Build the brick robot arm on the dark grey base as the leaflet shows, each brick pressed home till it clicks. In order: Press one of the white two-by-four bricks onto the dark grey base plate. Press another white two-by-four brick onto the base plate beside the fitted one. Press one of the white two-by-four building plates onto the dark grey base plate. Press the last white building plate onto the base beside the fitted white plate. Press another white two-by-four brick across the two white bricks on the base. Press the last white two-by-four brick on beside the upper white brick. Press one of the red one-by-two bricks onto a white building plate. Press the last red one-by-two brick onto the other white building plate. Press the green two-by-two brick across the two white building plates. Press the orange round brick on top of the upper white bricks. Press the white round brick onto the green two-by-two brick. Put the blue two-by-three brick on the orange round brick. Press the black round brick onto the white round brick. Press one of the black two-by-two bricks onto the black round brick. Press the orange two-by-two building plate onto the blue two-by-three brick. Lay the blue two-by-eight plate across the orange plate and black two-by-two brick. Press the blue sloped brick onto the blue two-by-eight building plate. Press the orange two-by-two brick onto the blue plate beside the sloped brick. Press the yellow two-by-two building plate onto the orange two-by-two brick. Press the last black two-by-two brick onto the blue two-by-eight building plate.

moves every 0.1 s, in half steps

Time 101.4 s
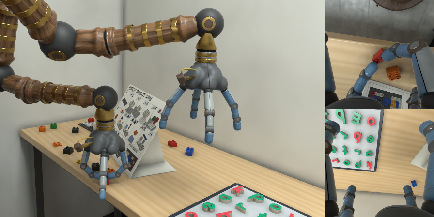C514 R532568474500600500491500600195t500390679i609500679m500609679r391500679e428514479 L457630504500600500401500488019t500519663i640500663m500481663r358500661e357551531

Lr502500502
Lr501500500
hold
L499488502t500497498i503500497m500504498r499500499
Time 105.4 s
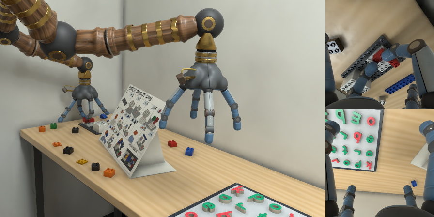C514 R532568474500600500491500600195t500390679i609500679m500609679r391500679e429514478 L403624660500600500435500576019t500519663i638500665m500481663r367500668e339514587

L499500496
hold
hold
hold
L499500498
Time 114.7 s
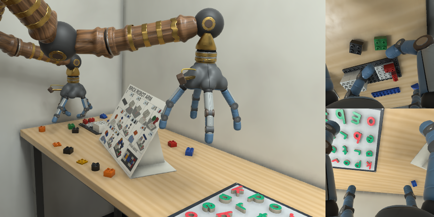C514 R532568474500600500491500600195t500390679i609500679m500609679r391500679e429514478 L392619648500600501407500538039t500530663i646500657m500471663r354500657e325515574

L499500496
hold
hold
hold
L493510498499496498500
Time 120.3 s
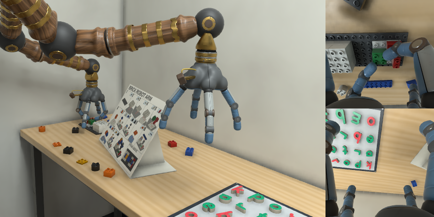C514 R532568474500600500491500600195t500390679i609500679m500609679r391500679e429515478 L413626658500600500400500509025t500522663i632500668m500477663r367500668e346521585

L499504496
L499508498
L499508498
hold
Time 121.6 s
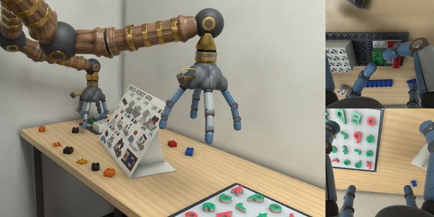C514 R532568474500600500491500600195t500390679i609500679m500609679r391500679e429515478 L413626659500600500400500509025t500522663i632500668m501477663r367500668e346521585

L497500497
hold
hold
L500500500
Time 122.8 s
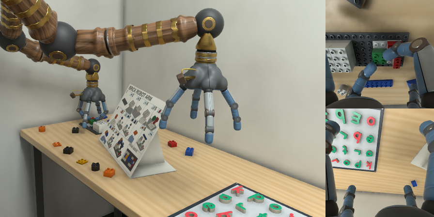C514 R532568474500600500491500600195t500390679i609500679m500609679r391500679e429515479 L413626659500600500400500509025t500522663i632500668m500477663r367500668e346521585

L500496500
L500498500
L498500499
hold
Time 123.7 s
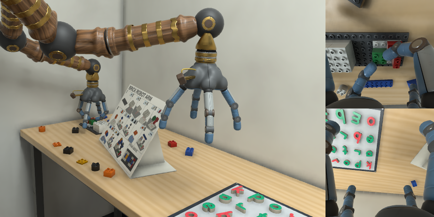C514 R532568474500600500491500600195t500390679i609500679m500609679r391500679e429515478 L414626659500600500400500509025t500522663i632500668m500477663r367500668e346521586

L498508499
hold
hold
hold
L499496496
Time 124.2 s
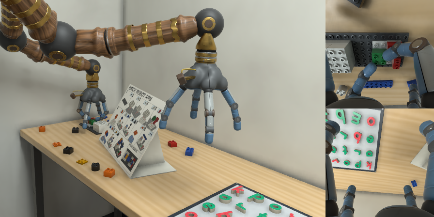C514 R532568474500600500491500600195t500390679i609500679m500609679r391500679e429514478 L413626659500600500400500509026t500522662i632500668m500477663r367500668e347521586

L499490496m499504498
L499490498
L500492500
L502496499
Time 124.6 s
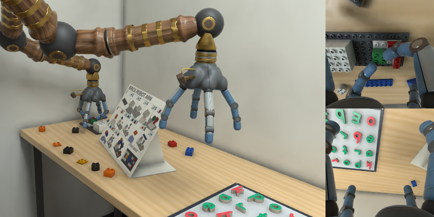C514 R532568474500600500491500600195t500390679i609500679m500609679r391500679e429515479 L414625659500600500400500509025t500522663i632500668m500477663r367500668e346520586

hold
L498500499
hold
hold
L499498496
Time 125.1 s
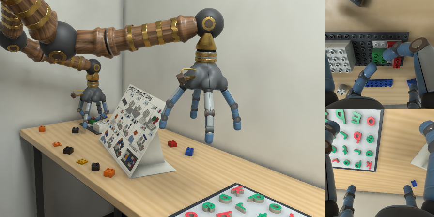C514 R532568474500600500491500600195t500390679i609500679m500609679r391500679e429515478 L414626659500600500400500509025t500522663i632500668m500477663r367500668e347520586

hold
L501500498
L500504500
L498506499
L497506497
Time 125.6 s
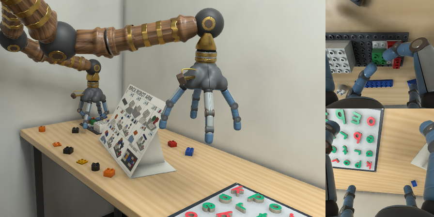C514 R532568474500600500491500600195t500390679i609500679m500609679r391500679e429514478 L414626659500600500400500509026t500522662i632500668m500477663r367500668e347521586

hold
hold
L499496496
L499490496
L499488498m501504498
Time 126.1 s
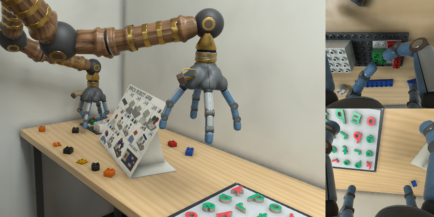C514 R532568474500600500491500600195t500390679i609500679m500609679r391500679e429515479 L414626659500600500400500509025t500522663i632500668m500477663r367500668e347521586

L500492500
L500496500
L500498500
L499500498
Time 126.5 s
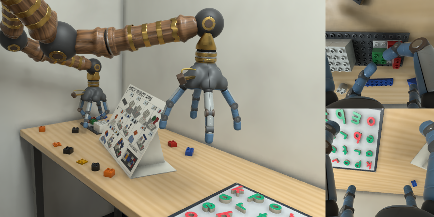C514 R532568474500600500491500600195t500390679i609500679m500609679r391500679e429515478 L414626659500600500400500509025t500522663i632500668m500477663r367500668e347520586

L497500497
hold
L499498496
hold
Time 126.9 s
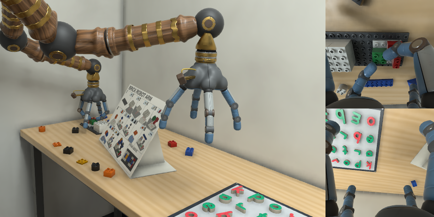C514 R532568474500600500491500600195t500390679i609500679m500609679r391500679e429515478 L414626659500600500400500509025t500522663i632500668m500478663r367500668e347520586

L500500500
L500504500
L498506499
L497506497
hold
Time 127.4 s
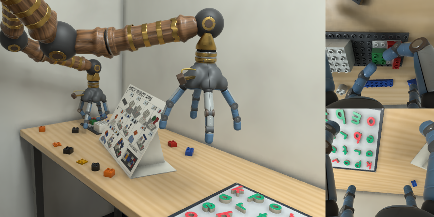C514 R532568474500600500491500600195t500390679i609500679m500609679r391500679e429514478 L414626659500600500400500509026t500522662i632500668m501477663r367500668e348521586

hold
L499496496
L499490496
L499490498
L500492500
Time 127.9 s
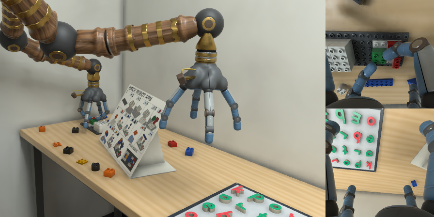C514 R532568474500600500491500600195t500390679i609500679m500609679r391500679e429515479 L415626659500600500400500509025t500522663i632500668m501477663r367500668e347520586

hold
L500498500
L499500498
L497500497
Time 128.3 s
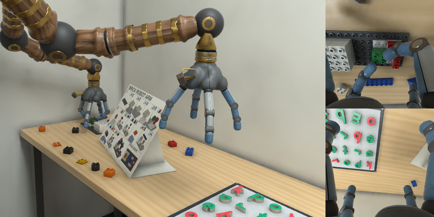C514 R532568474500600500491500600195t500390679i609500679m500609679r391500679e429515478 L415626660500600500400500509025t500522663i632500668m501478663r367500668e348520587

hold
L499498496
hold
L500500500
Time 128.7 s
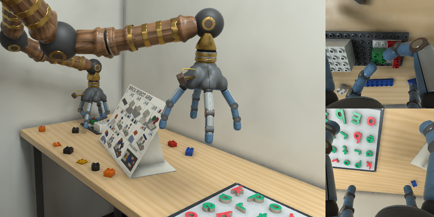C514 R532568474500600500491500600195t500390679i609500679m500609679r391500679e429515478 L415626659500600500400500509025t500522663i632500668m501478663r367500668e347520587

L500504500
L498506499
L497506497
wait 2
L499502496t500499500m500502499
L499498496t500501500m500500501
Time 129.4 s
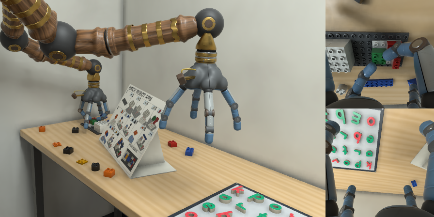C514 R532568474500600500491500600195t500390679i609500679m500609679r391500679e429515478 L415626660500600500400500509026t500522662i632500668m501477663r367500668e348520587

L499496496m500499500
L497492497t500502500m500498500
L497484497t500503500m500497500
L497474497t500498501i514500489m499503500r487500490
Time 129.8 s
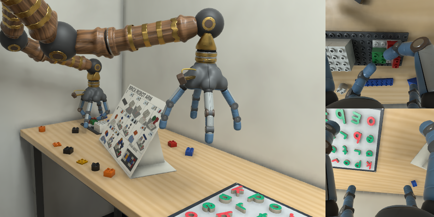C514 R532568474500600500491500600195t500390679i609500679m500609679r391500679e429515478 L415625660500600500400500509029t500524662i632500668m501476663r367500668e347520587

L498462499t500496501m499505500
L499456498500502500500e495490505
L499472498500516500500t500495500m500506500e498490509
L499492496498534501500t500495500i501500499m500505500e502488514
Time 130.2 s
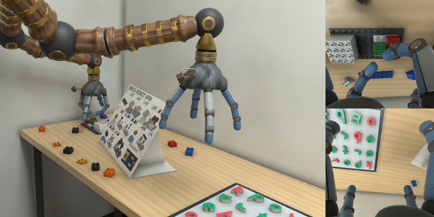C514 R532568474500600500491500600195t500390679i609500679m500609679r391500679e429514478 L415618659500600501401500514020t500520663i646500658m500481663r355500658e344518587

L498508499498550501500t500495500m500505500
L498516499500564500500t500495500m500506500
L499518498500568500500t500495500m500506500
L497516497500564500500t500495500m500506500
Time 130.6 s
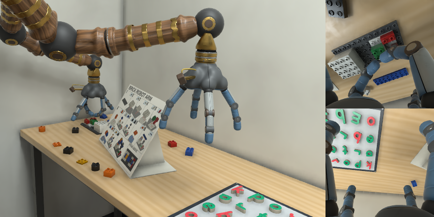C514 R532568474500600500491500600195t500390679i609500679m500609679r391500679e429515478 L415621660499600500418500557006t500513663i646500657m500488664r355500658e345514591

L497512497499552498500t500495500m500506499
L499508498501536498500t500495500m500505499
L499508496502518499500t500499499i499500501m500502498
L499512496t500499498i497500503m500503498r502500501
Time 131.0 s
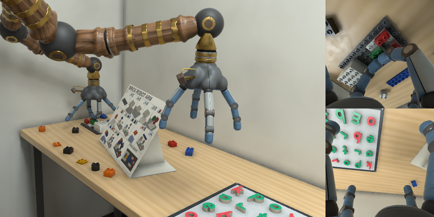C514 R532568474500600500491500600195t500390679i609500679m500609679r391500679e429515478 L415624659500600500438500578000t500509664i646500657m500492664r355500658e345512593

L499516498t500499498i496500504r502500502
L498518499t500498499i495500504r502500502
L497516497r504500503
L498518499r502500501
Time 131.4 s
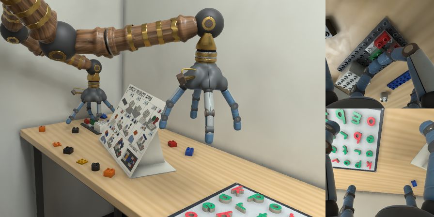C514 R532568474500600500491500600195t500390679i609500679m500609679r391500679e429514478 L415626659500600501438500578000t500508661i640500662m500493661r358500661e346513593

L498518499i499500501r501500500
Lr501500501
L499518496
hold
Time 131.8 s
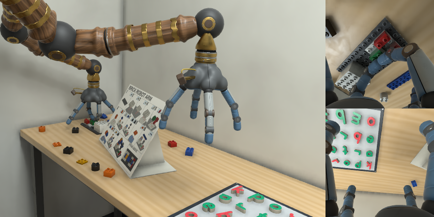C514 R531568474500600500491500600195t500390679i609500679m500609679r391500679e429514478 L415627659500600501438500578000t500508661i639500663m500493661r360500662e346513593

L499516496t500498500m500505499
L499506496t500492496i497500502m500514492r503500502
L497494497t500485489i494500504m500523481r505500504
L498484499t500480483i492500506m500529472r508500506
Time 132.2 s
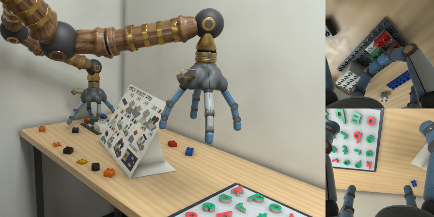C514 R532568474500600500491500600195t500390679i609500679m500609679r391500679e429515479 L415626660500600500438500578000t500507662i635500666m500494662r364500665e346513593

L496476495500496500500t500481483i493500505m500528472r507500505
L486470481500486500500t500490489i499500500m500519481r501500500
L473468464500470500500t500505497i509500493m500499494r491500493
L454470438499452498500t500516501i515500489m500483500r486500489
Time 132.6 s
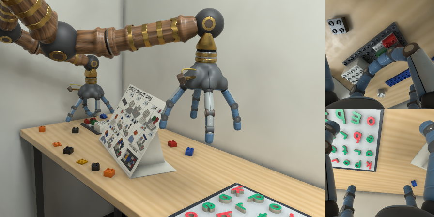C514 R532568474500600500491500600195t500390679i609500679m500609679r391500679e429515479 L411620654500600501425499566000t500510659i636500665m500493658r363500665e340512590

L437474416498440499500t500516503i511500492m500481503r488500491
L431476407498438501500i506500495
L430480405498440501500
L431484407498440501500i502500498e442518402
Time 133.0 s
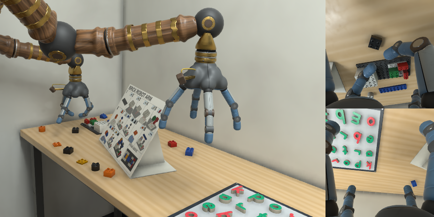C514 R531568474500600500491500600195t500390679i609500679m500609679r391500679e429514478 L396615634501600501403500525029t500524663i644500660m500476663r354500657e322517568

L431486409498442501500i503500497e448512402
L431490407494440500500e457512398
L428490404487438499500e467514395
L424492405479436498500
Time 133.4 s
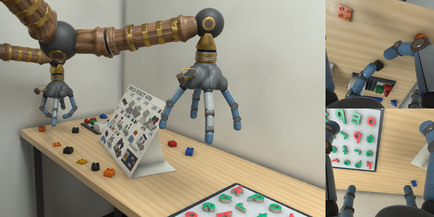C514 R532568474500600500491500600195t500390679i609500679m500609679r391500679e429514478 L381612614502600497402501478030t500524663i643500660m500475663r354500657e311520543

L424496407473434493500
L440500425473444491500
L459504451476460490500
L478506475483476492500
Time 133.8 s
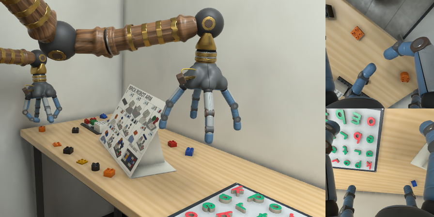C514 R531568474500600500491500600195t500390679i609500679m500609679r391500679e429514478 L370613599513598482418501443030t500524663i643500660m500475663r354500657e309523524

hold
L497500497
hold
hold
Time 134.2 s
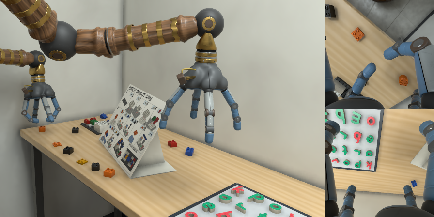C514 R532568474500600500491500600195t500390679i609500679m500609679r391500679e429514479 L370613599514597481419500442030t500524663i643500660m500475663r354500657e309523524

hold
hold
L497500497
hold
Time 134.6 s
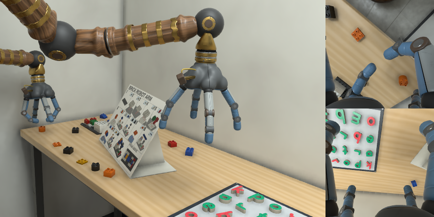C514 R532568474500600500491500600195t500390679i609500679m500609679r391500679e429514478 L369613599514597480418500442030t500524663i643500660m500475663r354500657e309523524

hold
L507510504
L515520510
L518526514
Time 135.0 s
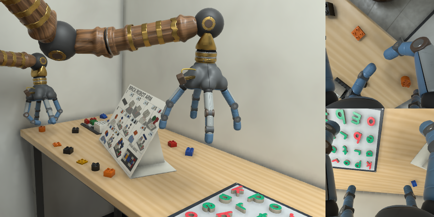C514 R532568474500600500491500600195t500390679i609500679m500609679r391500679e429514478 L372616601514597480418500442030t500524663i643500660m500475663r354500657e311524525

L516530512
L510526506
L504520499
L512510490
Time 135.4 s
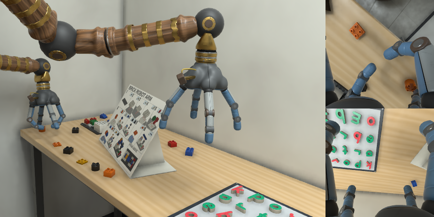C514 R532568474500600500491500600195t500390679i609500679m500609679r391500679e429514478 L374622602514597480418500442030t500524663i643500660m500475663r354500657e314527528

L525502485
L533500483
L534500482
L534498482
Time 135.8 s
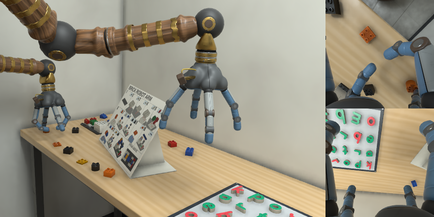C514 R532568474500600500491500600195t500390679i609500679m500609679r391500679e429514478 L382622598514597481418500442030t500524663i643500660m500475663r354500657e316529527

L533498483
L531500483
L529500484
L516498489
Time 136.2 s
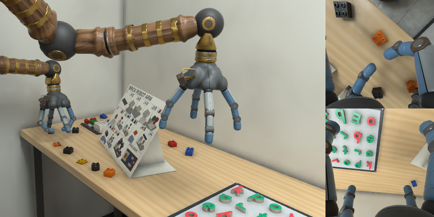C514 R532568474500600500491500600195t500390679i609500679m500609679r391500679e429514478 L389622595514597481418500442030t500524663i643500660m500475663r353500657e318531527

L503498495r500500499
Lr501500500
hold
hold
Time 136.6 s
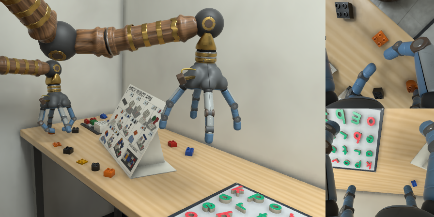C514 R532568474500600500491500600195t500390679i609500679m500609679r391500679e429514478 L389622595514597481418500442030t500524663i643500660m500475663r354500657e318531527

L499488498
L499476496r500500501
L499470496510500507500
L499468496521500515500
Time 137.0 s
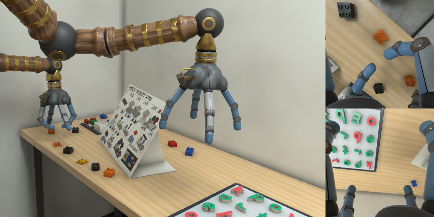C514 R532568474500600500491500600195t500390679i609500679m500609679r391500679e429514478 L389617595510599486418500442030t500524663i643500660m500475663r353500657e317530526

L500474494526500518500
L501482496523498516500
L494482508513486511500
L484482523505474505500
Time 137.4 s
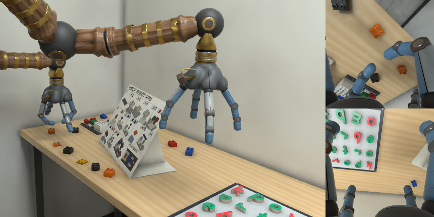C514 R532568474500600500491500600195t500390679i609500679m500609679r391500679e429514478 L388613597500600500423500436030t500524663i643500660m500475663r354500658e316529522

L471490543500458500500
L461500561499444498500
L455508569500440500500
L455514571501438502500e552536515
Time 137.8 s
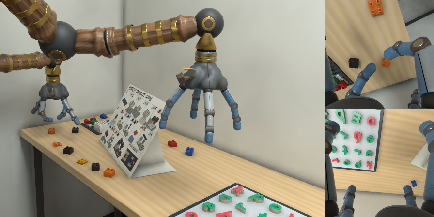C514 R532568474500600500491500600195t500390679i609500679m500609679r391500679e429514479 L379614611501600499456500410030t500524663i643500660m500475663r354500658e324536521

L456520566501440502500
L461524561502444501500
L471522543502456501500
L482516524502472501500
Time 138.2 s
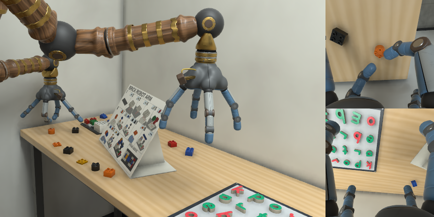C514 R532568474500600500491500600195t500390679i609500679m500609679r391500679e429514478 L372619622501600499493499400030t500524663i643500660m500475663r354500658e335543525

L490508509502486501500
L496502501502496501500
hold
hold
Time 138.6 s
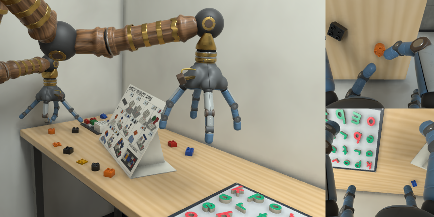C514 R532568474500600500491500600195t500390679i609500679m500609679r391500679e429514478 L371620623500600500497500400030t500524663i643500660m500475663r354500658e337543525

hold
hold
L500498500
hold
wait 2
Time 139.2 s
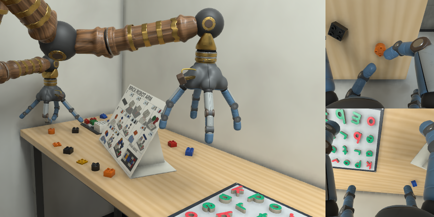C514 R532568474500600500491500600195t500390679i609500679m500609679r391500679e429514478 L371620624500600500497500400030t500524663i643500660m500475663r354500658e337544525

L494520500500492500500
L490542503500486500500
L494544502502488499500
L496536499502494499500
